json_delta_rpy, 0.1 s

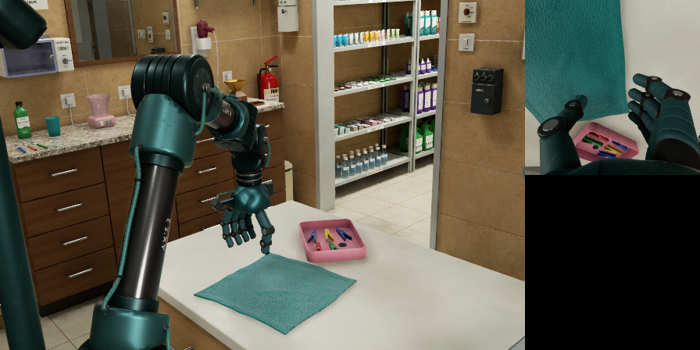R 490 294 85, -1 2 -100, -4 100 2, 62, tips 0 -48 145, 35 37 147, 12 32 146, -12 32 146, -35 34 147. Camera -233 -660 625, 60 74 -30, 77 -64 -5

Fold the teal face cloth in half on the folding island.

{"arm": {"position": {"x": -4.4, "y": 1.1, "z": -10.7}, "rotation": {"roll": -0.3, "pitch": 0.3, "yaw": 1.8}, "grip": 0.39, "thumb": {"thumb_x": 0.0, "thumb_y": 2.5, "thumb_z": 0.0}, "index": {"index_x": 0.0, "index_y": 3.7, "index_z": 0.0}, "middle": {"middle_x": 0.0, "middle_y": -2.2, "middle_z": 0.0}, "ring": {"ring_x": 0.0, "ring_y": -2.2, "ring_z": 0.0}, "little": {"little_x": 0.0, "little_y": -2.5, "little_z": 0.0}}}
